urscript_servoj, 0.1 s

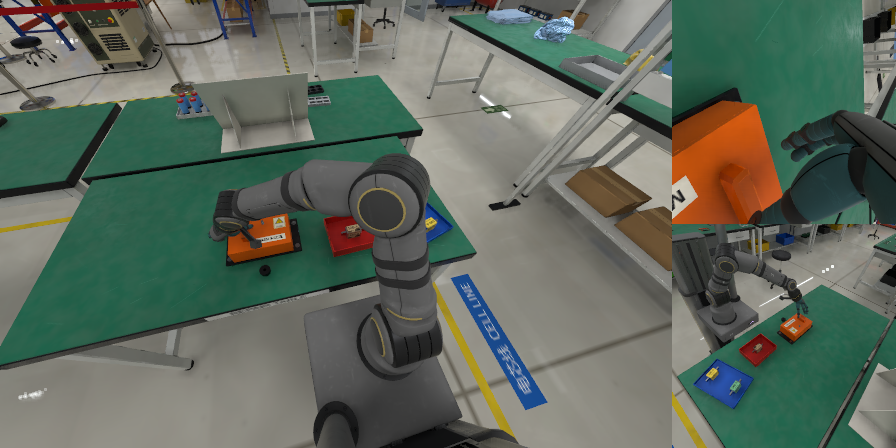R joints 0 24 52 108 -44 25 -28, 421 332 93, 54 -20 -82, -2 97 -25, 76, tips 13 -4 105, 18 85 106, 3 84 105. Torso joints 460. Base. Head -14 54. Camera 10 142 622, 57 -14 -81, -24 -97 0
servoj([0.0074, 0.4141, 0.9105, 1.8786, -0.7611, 0.4384, -0.4846])
rq_move(15)
set_thumb([0.013, -0.004, 0.105])
set_index([0.018, 0.085, 0.106])
set_middle([0.003, 0.084, 0.105])
set_torso([0.460])
set_base([0.000, 0.000, 0.0000])
set_head([-0.2452, 0.9487])

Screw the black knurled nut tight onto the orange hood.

servoj([0.3803, 0.4518, 1.2656, 1.9101, -0.4184, 0.5719, -0.8099])
rq_move(39)
set_thumb([0.013, -0.001, 0.105])
set_index([0.018, 0.079, 0.106])
set_middle([0.003, 0.079, 0.105])
set_base([0.000, 0.000, 0.0003])
set_head([-0.2438, 0.9483])
